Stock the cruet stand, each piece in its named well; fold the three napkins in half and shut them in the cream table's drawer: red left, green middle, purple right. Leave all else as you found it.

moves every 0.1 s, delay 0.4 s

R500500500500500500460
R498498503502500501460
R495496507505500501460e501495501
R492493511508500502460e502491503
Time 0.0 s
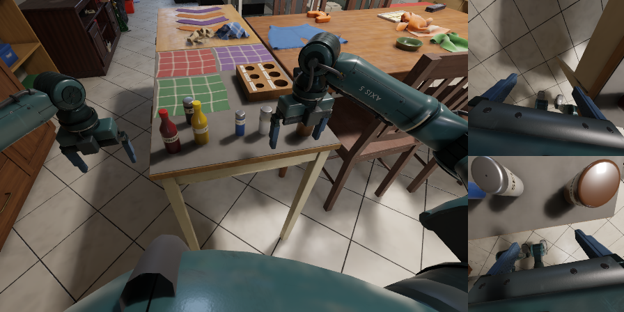C548 R540601349500600500596500527110e600568309 L419614340500600500596500528110e390562271 E484548

R489491515511500503466e501492503
R487489517513500504500
R486487519514500504500
R485487520515500504500
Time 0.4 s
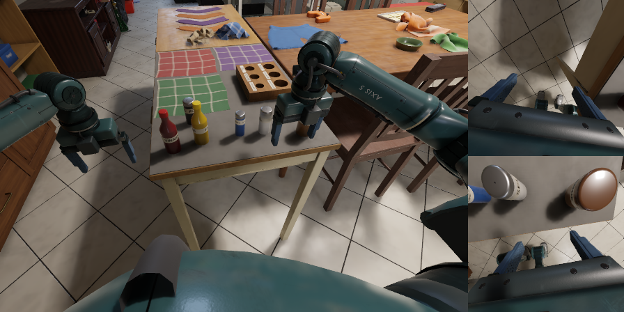C548 R538600351498600505596500527087e600568310 L419614340500600500596500528110e390562271 E484548

R485487520515500504500
R487488519514500504500
R489489517512500504500
R490491513510500503500
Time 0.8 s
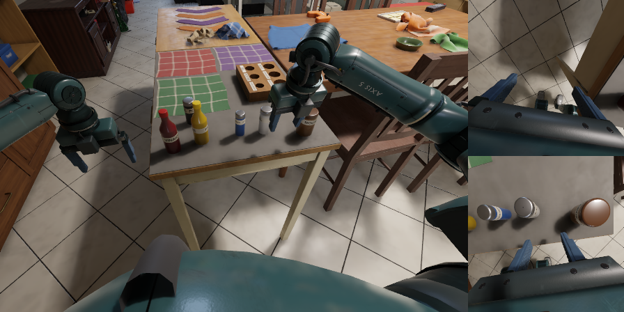C548 R532594359493597524596500527057e599565311 L419614340500600500596500528110e390562271 E484548

R492493510508500502500
R495496506505500502500
hold
hold
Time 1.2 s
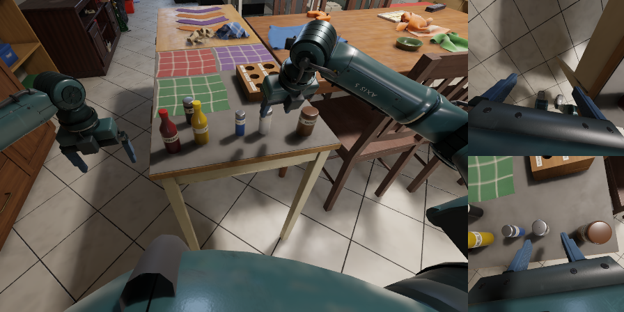C548 R527589367487589543596500527057e598565312 L419614340500600500596500528110e390562271 E484548

hold
R499504502
R498509504
R497514507
R496518509
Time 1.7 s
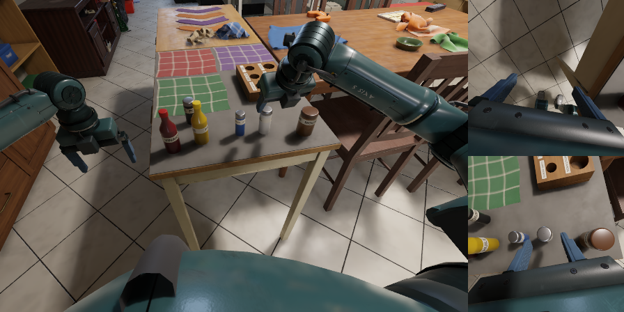C548 R525588369486586548596501527057e597565312 L419614340500600500596500528110e390562271 E484548

R496520510
R496519509
R497515507
R498510504
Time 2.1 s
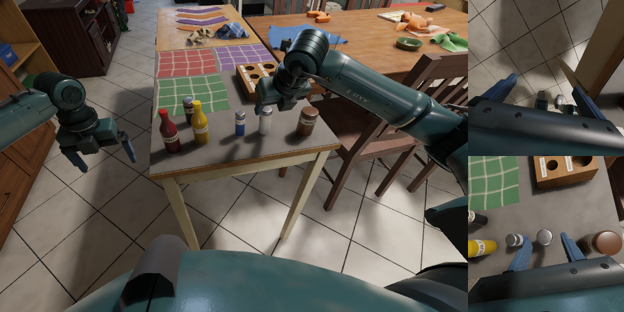C548 R524592371486587548596501528057e596567312 L419614340500600500596500528110e390562271 E484548

R500505502500500499500
hold
hold
R500499500500500500495
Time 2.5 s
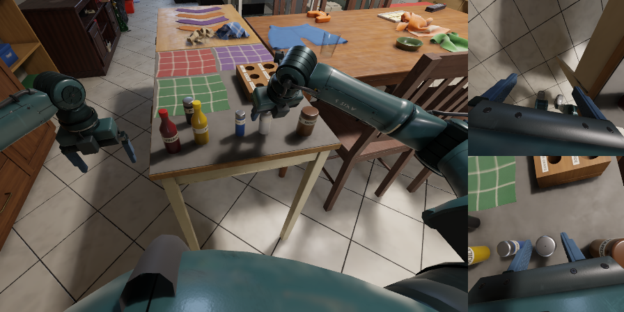C548 R522600375486587548596501527057e594569313 L419614340500600500596500528110e390562271 E484548

hold
R500500500500500500495
R500500500500500500495
hold
R500500500500500500495
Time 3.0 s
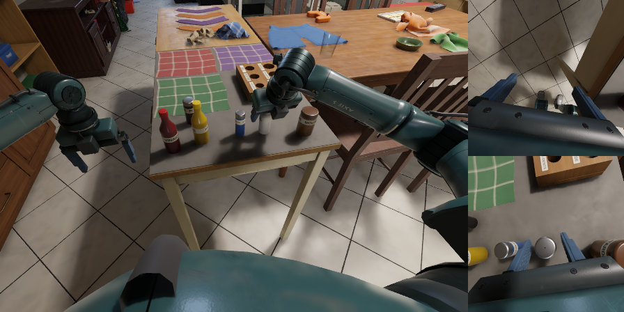C548 R522601375486587548596500528057e594570313 L419614340500600500596500528110e390562271 E484548

hold
R500500500500500500495
hold
R500500500500500500495
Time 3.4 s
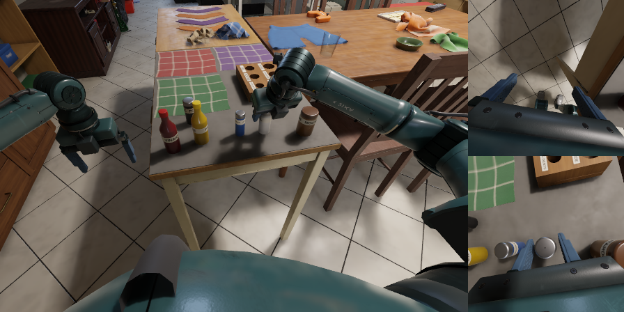C548 R522601375486587548596500528047e594570313 L419614340500600500596500528110e390562271 E484548

hold
R500500500500500500495
hold
hold
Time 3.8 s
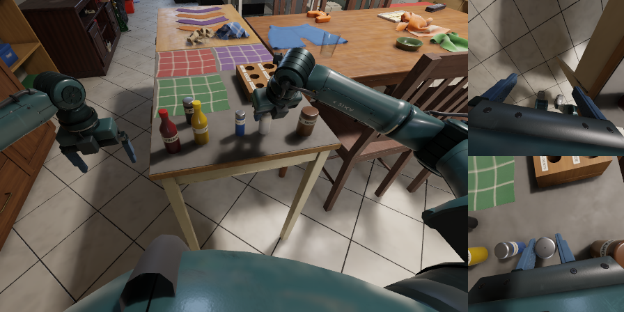C548 R522601375486587548596500528037e594570313 L419614340500600500596500528110e390562271 E484548

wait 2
R500493500
R500484500500500501500
R501475503
R502470508
R504470514
R505474519
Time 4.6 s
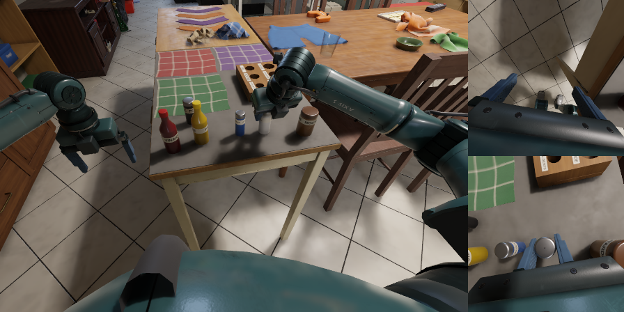C548 R522600375486587548596500528034e594569313 L419614340500600500596500528110e390562271 E484548

R504481517
R503488511
R502494505
hold
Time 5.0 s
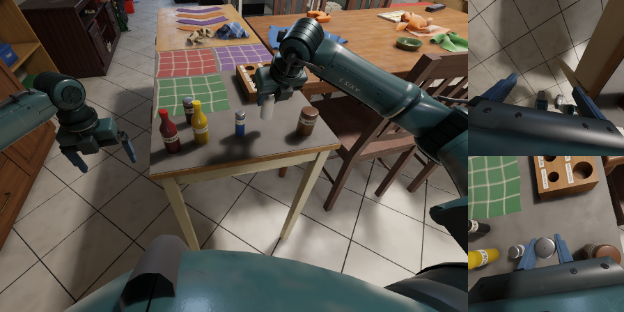C548 R523588378486587548596501528034e592564316 L419614340500600500596500528110e390562271 E484548

hold
hold
B504500500
B515500500
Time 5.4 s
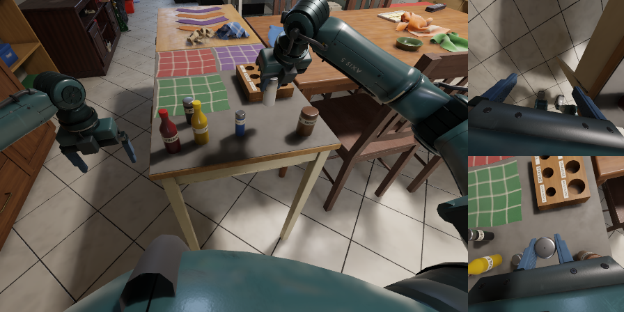C548 R525582383486587548596501528034e591561318 L419614340500600500596500528110e390562271 E484548

B530500500
B545500500
B553500500
B555500500
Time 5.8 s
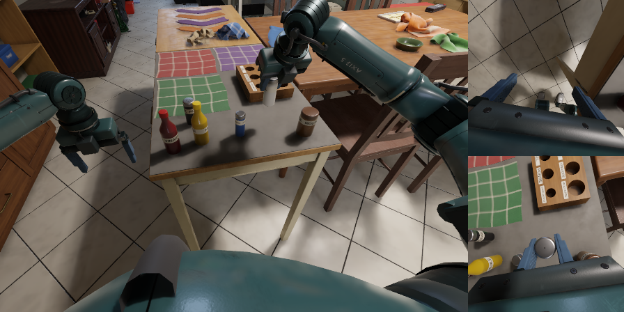C548 R525582384486586548596501528034e591561317 L419614340500600500596500528110e390562271 E484548

B550500501
B542500501
B529500500
B513500499
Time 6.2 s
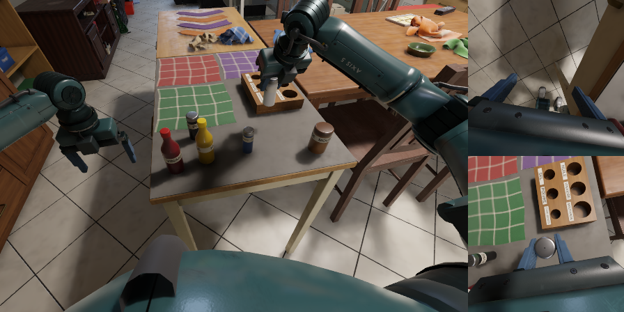C548 R525582383486587548596501528034e591561314 L419614340500600500596500528110e391562268 E484548

hold
hold
hold
hold
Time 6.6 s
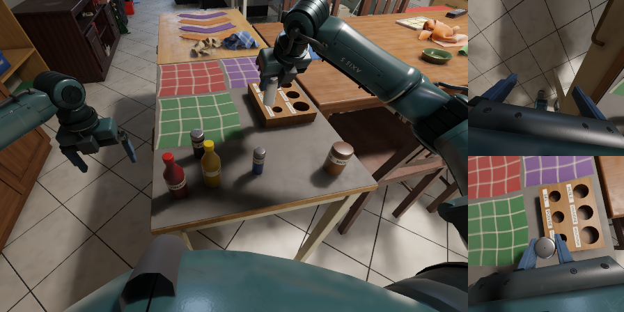C548 R525582383486587548596501528034e591561316 L419615340500600500596500528110e391562270 E484548

hold
R500500508
R500501518
R500501527
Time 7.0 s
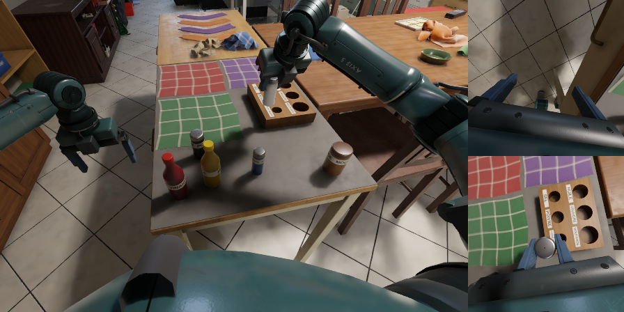C548 R525582383486587548596501528034e591561318 L419614340500600500596500528110e390562271 E484548

R501501532
R502502536
R502502538
R501502539
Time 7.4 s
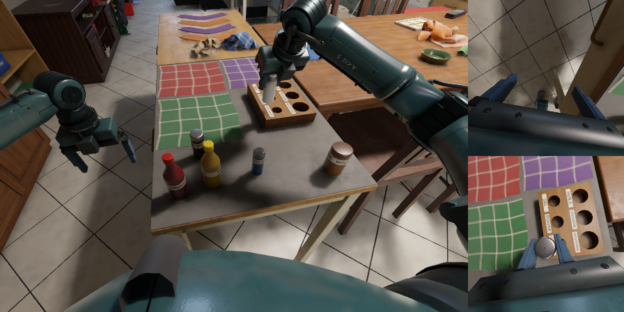C548 R525582389486587548596501528034e589561319 L419614340500600500596500528110e390562271 E484548

R500502538
R501504534
R501507528
R501511519
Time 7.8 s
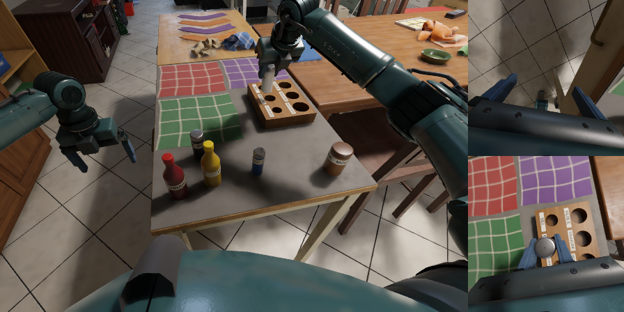C548 R525583405485587547596501528034e580558323 L419614340500600500596500528110e390562271 E484548

R500512511
R500507505
R500502501
R500500500
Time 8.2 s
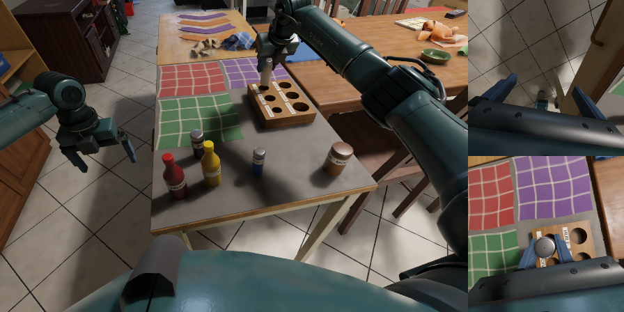C548 R526586418485587547596501528034e568554327 L419614340500600500596500528110e390562271 E484548

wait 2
R500502500
R500504500
R500506500
R499506499
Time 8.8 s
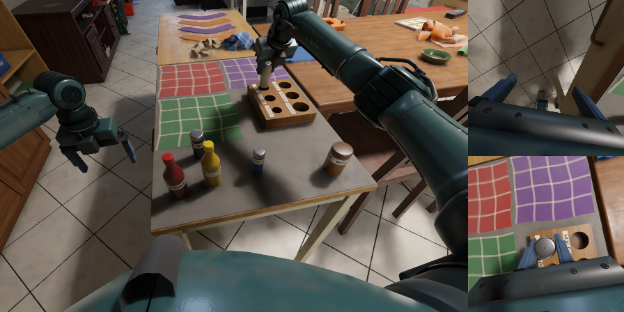C548 R526589420486587548596501528034e565554327 L419614340500600500596500528110e390562271 E484548

R499506499
R500505500
R501505500
R500505500
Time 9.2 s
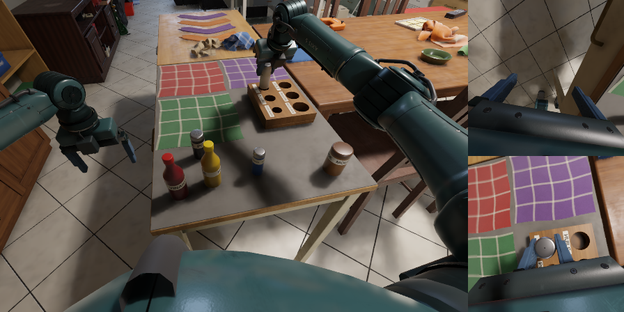C548 R526590420486587548596501528034e565555327 L419614340500600500596500528110e390562271 E484548

R500506500
R499506500
R500506500
R500505500
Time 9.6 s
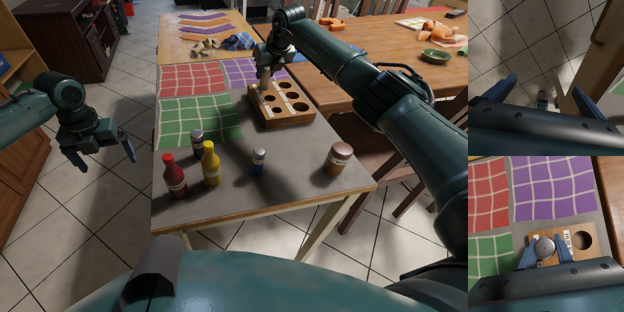C548 R526593420486587548596501528034e566556327 L419614340500600500596500528110e390562271 E484548

R500505500
R500505500
R500506500
R500500500
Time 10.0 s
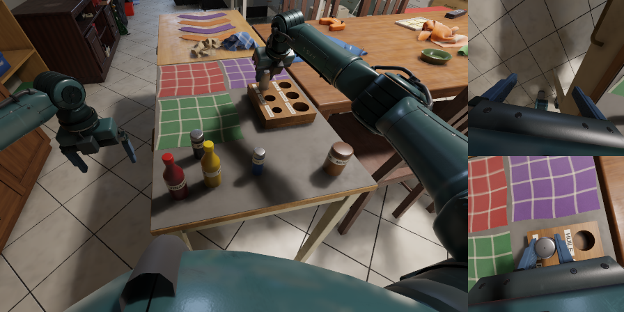C548 R525596420486587548596501528034e565557327 L419614340500600500596500528110e390562271 E484548

hold
hold
hold
hold
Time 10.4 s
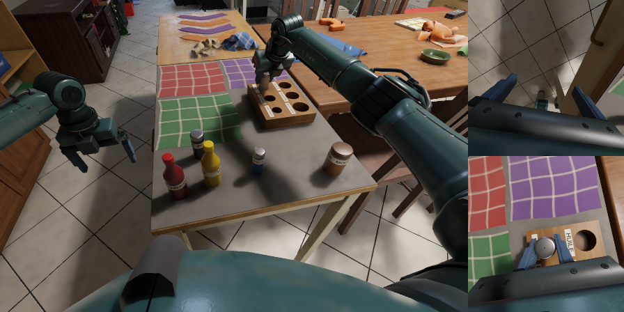C548 R525597420486586548596501528034e565558327 L419614340500600500596500528110e390562271 E484548

hold
R500500499500500500522
hold
hold
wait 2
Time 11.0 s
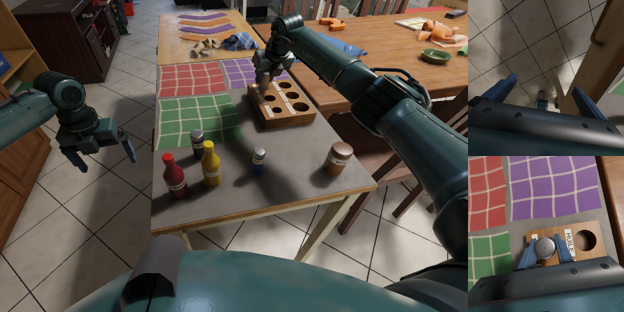C548 R525597420486587548596501528034e565558327 L419614340500600500596500528110e390562271 E484548

hold
hold
hold
R501490496500500500508
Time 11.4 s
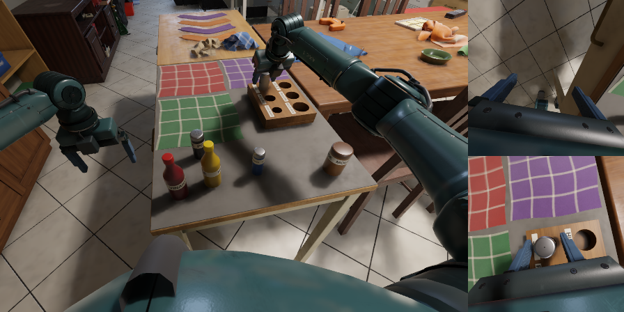C548 R525597420486587548596501528056e566558326 L419614340500600500596500528110e390562271 E484548

R503480490
R503471484
R502469477500499500500
R498473466500498500500
R494480457499497500500
R491485453499496500500
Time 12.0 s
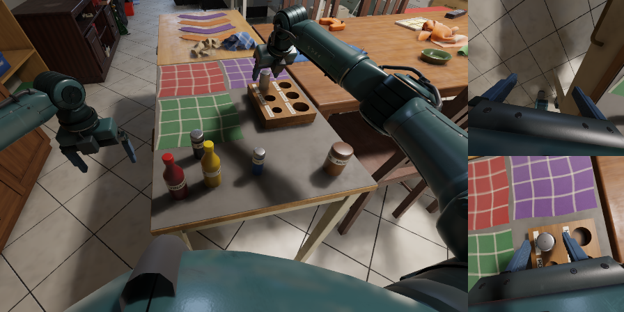C548 R526591417486587548596501527064e569557326 L419614340500600500596500528110e390562271 E484548

R489487452499495500500
R489488450499495500500e518504491
R489488450499495500500e515504492
R488488451499495500500
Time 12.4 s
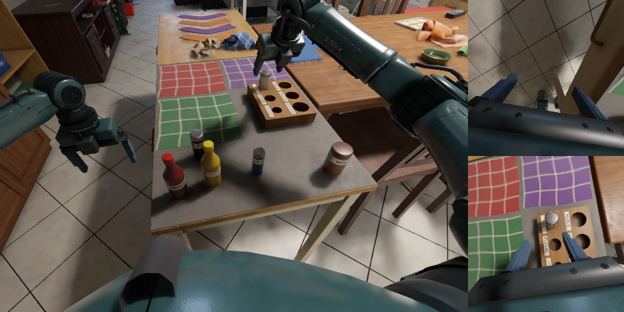C548 R525580401484586548595500531064e580556323 L419614340500600500596500528110e390562271 E484548

R487491451499496500500
R485494452499495500500
R482497452499494500500
R479499454499495500500
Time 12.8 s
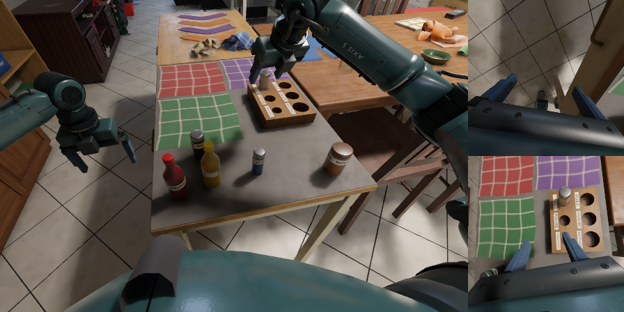C548 R520574380481586547593500538064e589558319 L419614340500600500596500528110e390562271 E484548

R477500453499494500500
R477499453500494500500
R477499453500494500500e486493508
R477500454499494500500e486484509
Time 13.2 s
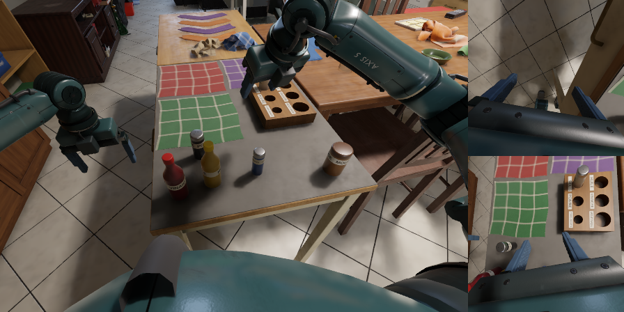C548 R513572359477586545590500544064e592557318 L419614340500600500596500528110e390562271 E484548

R478502454499494500500e483482510
R478507456499495500500e480482510
R478513462499495500500e477491509
R482523480
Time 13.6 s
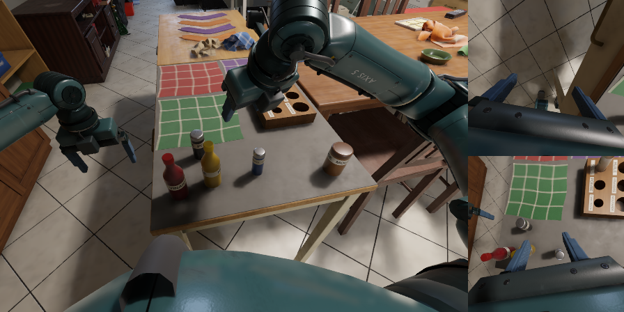C548 R503572338474586543585500552064e587557321 L419614340500600500596500528110e390562271 E484548

R488532497
R493529505
R495522504
R498511503
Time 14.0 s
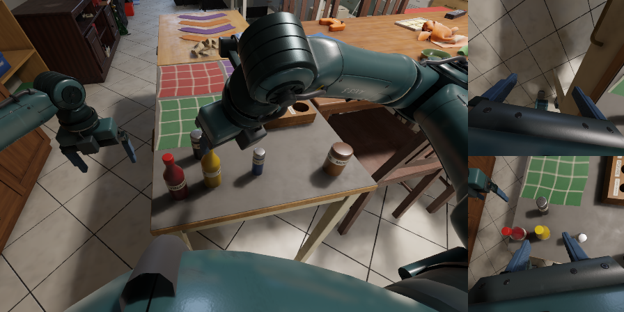C548 R494576321471586541581500558064e578550325 L419614340500600500596500528110e390562271 E484548

R499503501
hold
hold
R499504502
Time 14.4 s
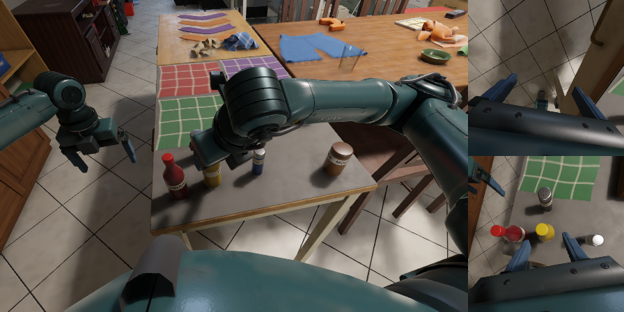C548 R491587322471587540581501558064e576556325 L419614340500600500596500528110e390562271 E484548

R497509504
R496514506
R495517508
R494519509500499500500
R494519508
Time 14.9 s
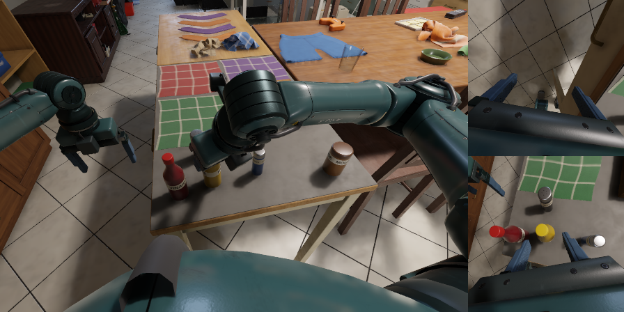C548 R490588323470587540581501558064e576557324 L419614340500600500596500528110e390562271 E484548

R495515506
R497509504
R498504502
hold
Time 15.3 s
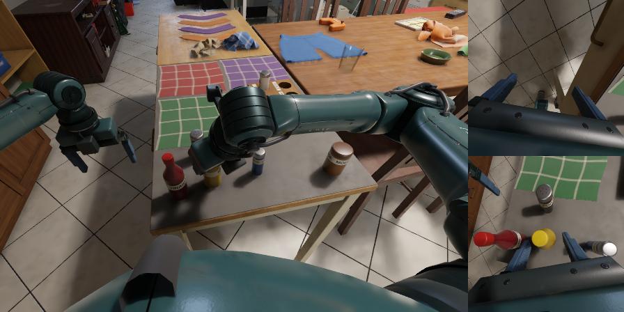C548 R488595326470587540581501559064e576561324 L419614340500600500596500528110e390562271 E484548

hold
hold
R500500500501500500493
hold
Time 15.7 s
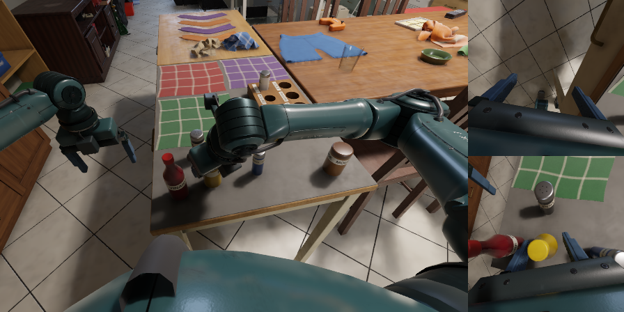C548 R487599328470587540581501559064e576563323 L419614340500600500596500528110e390562271 E484548

R500500500500500500493
R500500500499500500493
R500500500500500500493
R500500500500500500493
R500500500500500500493
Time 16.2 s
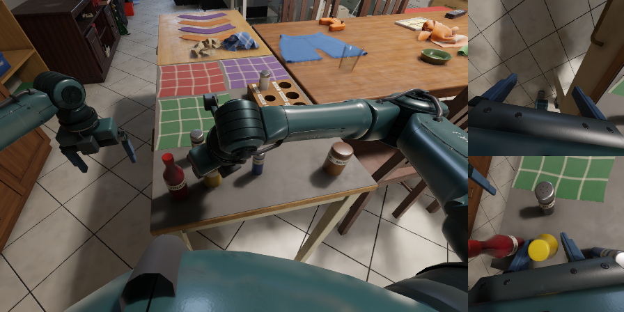C548 R487600328470586541581500559057e575563323 L419614340500600500596500528110e390562271 E484548

R500500500500500500493
hold
R500500500500500500493
R500500500500500500504
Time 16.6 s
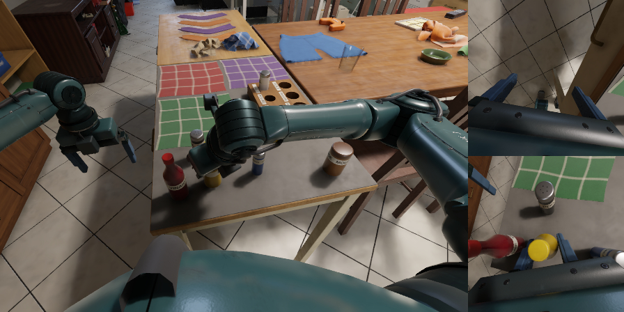C548 R487600328470587540581500559043e575563323 L419614340500600500596500528110e390562271 E484548

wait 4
R500490500
R501480500
R501471501
R503467504500501500500
R511471514500503500500
R519480525500505500500
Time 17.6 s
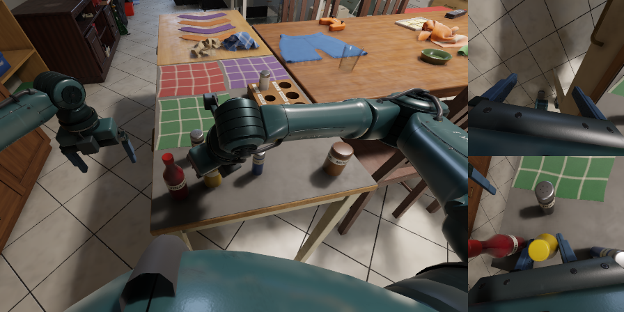C548 R487598328470587540581500559041e575562323 L419614340500600500596500528110e390562271 E484548

R524489533500506500500
R526496536500507500500
R527499536501508500500
R526499535501507500500
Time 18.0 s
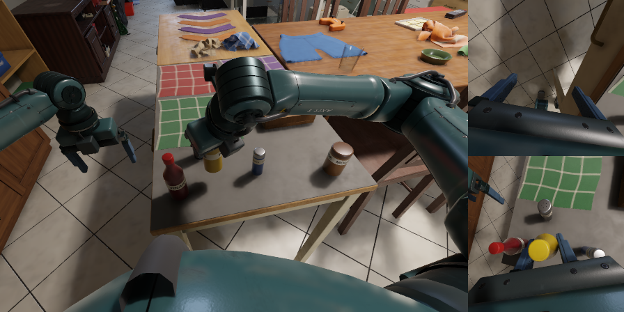C548 R489586331471587541582500557041e576555325 L419614340500600500596500528110e391562271 E484548

R525498535500507500500
R526499536500507500500
R526500535501507500500
R526499536501507500500
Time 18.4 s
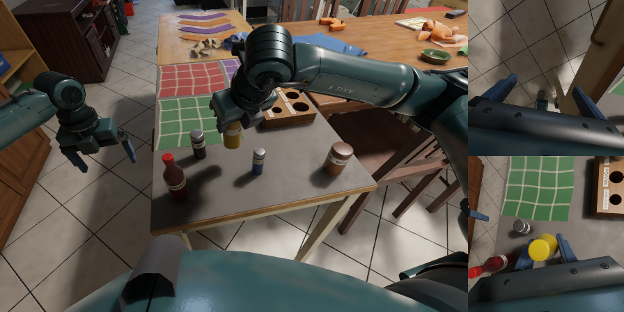C548 R500583346475587543587501549041e587553321 L419614340500600500596500528110e390562271 E484548

R526499536500507500500
R525499535500507500500
R526498535500507500500
R526498535501507500500
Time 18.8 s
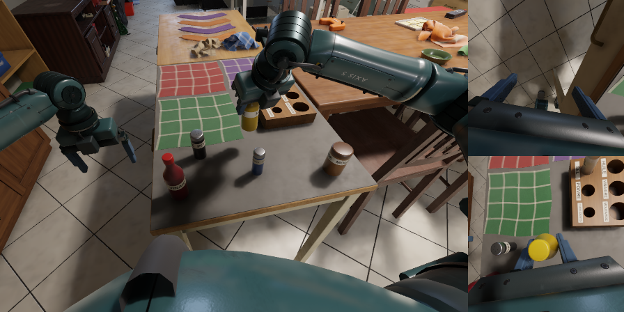C548 R511583361480587546592501539041e593552318 L419614340500600500596500528110e390562271 E484548

R525498535501507500500
R525498536500507500500
R525498536500507500500
R526499535501507500500
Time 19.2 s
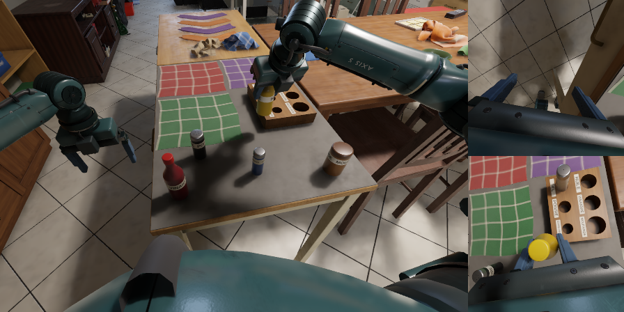C548 R522583377485587547596501529041e595551317 L419614340500600500596500528110e390562271 E484548

R524499536501507500500
R521500538500507500500
R515501539500506500500
R510503540501505500500
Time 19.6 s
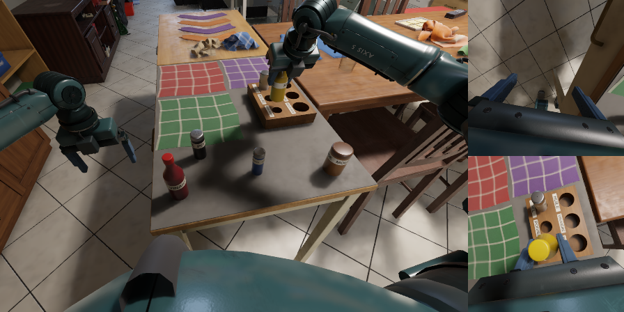C548 R534582393490587549598501519041e594551318 L419614340500600500596500528110e390562271 E484548

R506505537501504500500
R504506532501504499500
R501509520
R499512509
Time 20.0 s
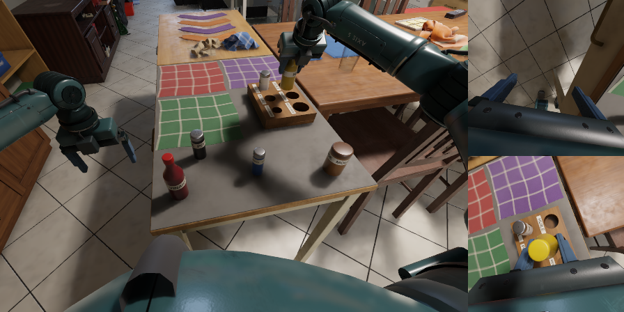C548 R543583410494587549600501509041e587549322 L419614340500600500596500528110e390562271 E484548

R500508503
hold
hold
hold
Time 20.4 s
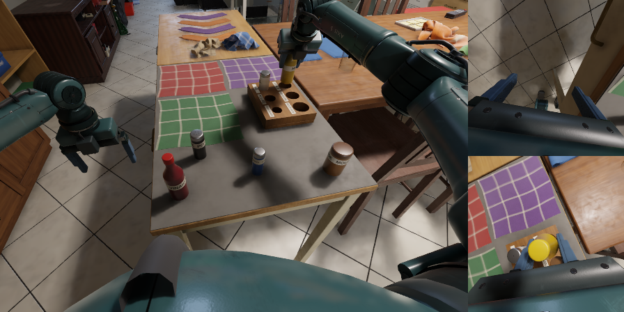C548 R545586423498587550600501504041e574548326 L419614340500600500596500528110e391562271 E484548

hold
R499501500
R499503500
R500505499
R500505499
R500505500
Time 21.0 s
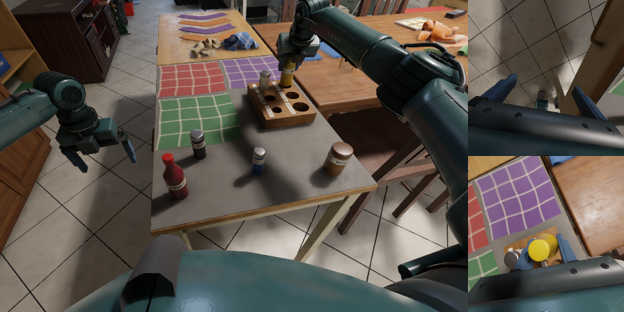C548 R545588424498586550600500504041e573549326 L419614340500600500596500528110e390562271 E484548

R500505500
R500505500
R501505500
R500505500
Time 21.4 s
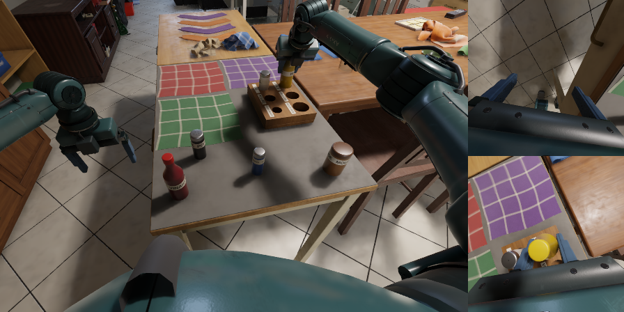C548 R545590424498586550600500504041e573550326 L419614340500600500596500528110e390562271 E484548

R500505499
R500505499
R500505500
R500504500
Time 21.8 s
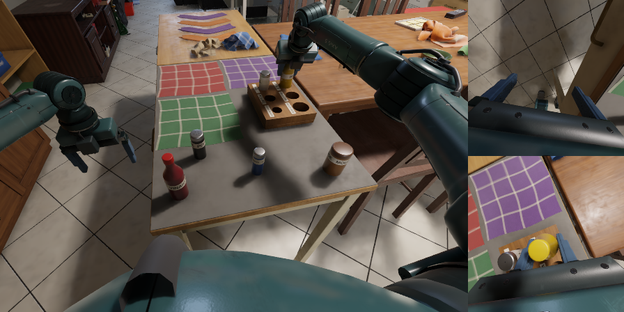C548 R545593424498586550600500504041e573551326 L419614340500600500596500528110e390562271 E484548

R500504500
R501505500
R500499500
hold
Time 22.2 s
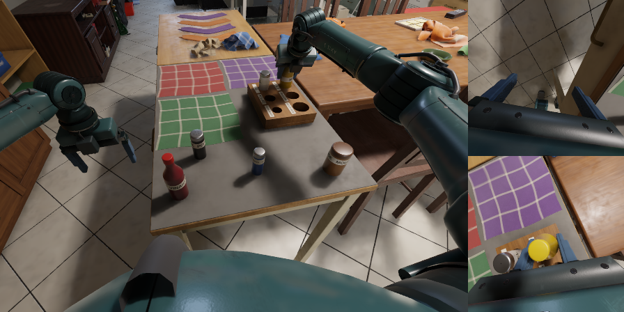C548 R545596424498586550600500504041e573552326 L419614340500600500596500528110e390562271 E484548

hold
hold
hold
hold
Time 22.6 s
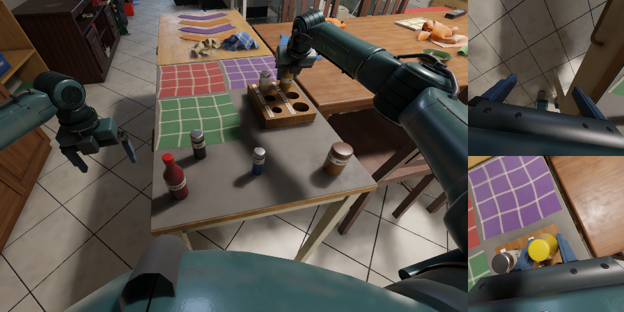C548 R545596424498586550600500504041e573552326 L419614340500600500596500528110e390562271 E484548

R500500500500500500518
hold
hold
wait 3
R500491495
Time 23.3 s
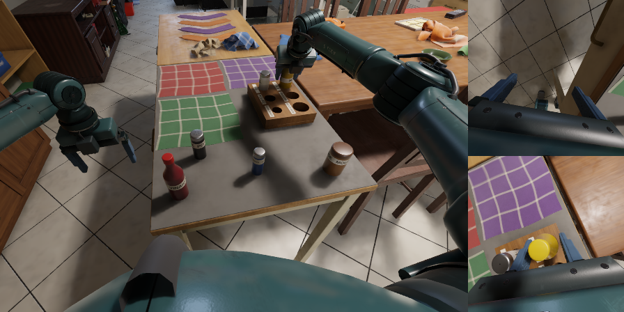C548 R545596424498586550600500504057e573552326 L419614340500600500596500528110e390562271 E484548

R500480489
R501470483500500500503
R498467479
R490471471499497501495
R480478464499494501500
